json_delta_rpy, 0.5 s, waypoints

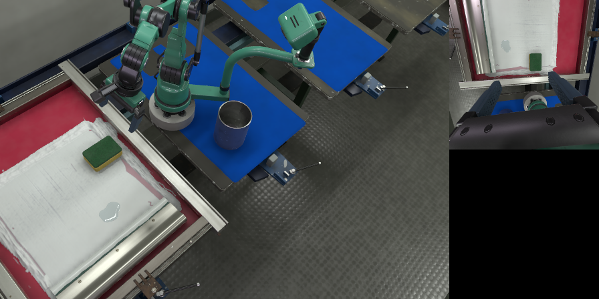R 248 -105 331, 4 -24 -97, -59 -79 17, 76. Camera 739 28 1057, -50 12 -86, -1 99 14

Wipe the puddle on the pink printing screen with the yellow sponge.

{"arm": {"position": {"x": -14.6, "y": -11.2, "z": -23.9}, "rotation": {"roll": 0.5, "pitch": -1.0, "yaw": -1.9}}}
